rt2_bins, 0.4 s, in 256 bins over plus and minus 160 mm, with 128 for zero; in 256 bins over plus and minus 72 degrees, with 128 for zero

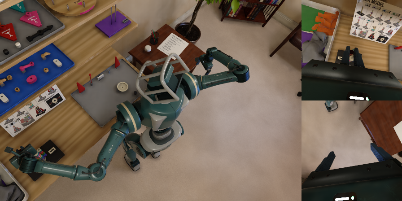R 169 -518 226, 0 0 -100, 98 -17 0, 110. L 188 761 340, 68 18 -71, 26 -97 0, 13. Base. Camera -331 508 1553, 31 -36 -88, -54 -83 15

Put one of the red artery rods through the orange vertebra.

0 128 128 128 128 128 128 0 127 128 122 128 128 128 231 128 128 128
